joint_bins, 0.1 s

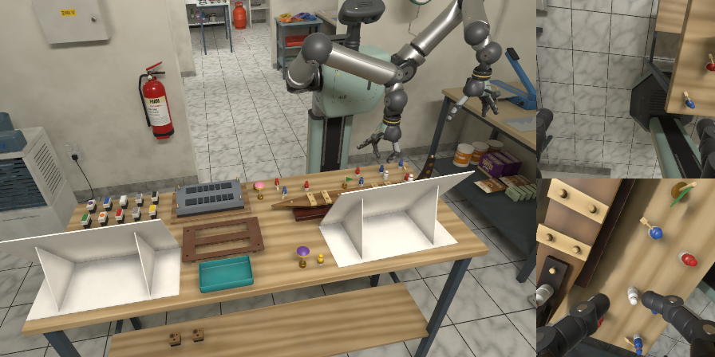R joints 126 9 -113 109 -62 29 -20, 442 5 146, -2 0 -100, -87 -49 2, 28, tips 0 -24 144, 23 100 131, 0 22 146, -23 102 129. L joints -6 142 17 121 -61 45 -125, 418 344 265, 0 0 -100, 0 -100 0, 126, tips 0 76 145, 23 -102 129, 0 -74 147, -23 -102 129. Torso joints 679. Base. Camera 1442 -633 850, -80 15 -58, 20 98 -3

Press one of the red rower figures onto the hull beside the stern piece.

129 131 128 136 130 126 118 57 128 128 128 128 128 128 128 128 128 128 128 128 128 128 128 128 128 128 128 255 128 128 128 128 128 128 128 128 128 128 128 128 128 128 128 128
